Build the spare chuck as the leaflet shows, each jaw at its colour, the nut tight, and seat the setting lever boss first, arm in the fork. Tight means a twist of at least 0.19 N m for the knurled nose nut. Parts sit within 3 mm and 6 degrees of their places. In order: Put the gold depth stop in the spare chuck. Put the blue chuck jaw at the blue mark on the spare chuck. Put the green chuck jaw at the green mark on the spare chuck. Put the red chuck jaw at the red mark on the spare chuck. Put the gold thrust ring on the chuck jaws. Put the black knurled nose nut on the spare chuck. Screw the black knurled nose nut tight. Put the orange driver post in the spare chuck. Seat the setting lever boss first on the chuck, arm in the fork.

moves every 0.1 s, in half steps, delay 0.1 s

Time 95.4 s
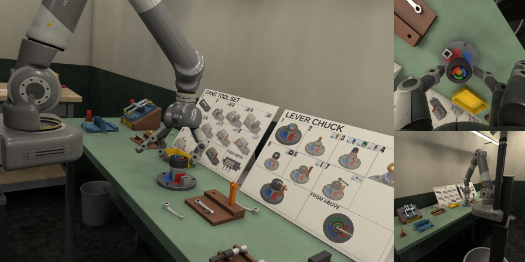C514 R494577472500600499403500525066t500454676i530622659m500544678r470625657e424440460

Rt500505500m500495500
Rt500505500i500503497m500495500
Rt500505500m500495500
Rt500501500m500499500
Rt500506499i500502498m500490498r500497502
Rt500513497i500499501m500480495r500493506
Rt500518496i500495504m500473492r500493506
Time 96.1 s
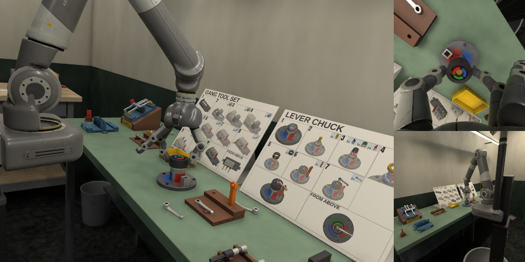C514 R494577472500600499403500525055t500459676i530620661m500537678r470623658e424440460

Ri500493506r500492506
R500500500500510500500t500519496i500492506m500473492r500492506
R500500500500530500500i500493505r500492506
R500500500500556500500i500495503r500492505
R500500500502582499500r500492505
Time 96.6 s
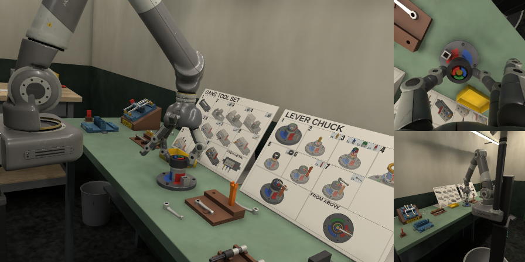C514 R494577472500600499407500536052t500461676i530610669m500536678r470613666e424440460

R498500501502598499500i500501499r500492505
R498500501500602500500r500492505
R498500501501604502500r500492504
R498500501501604502500
R498500501500604500500r500496502
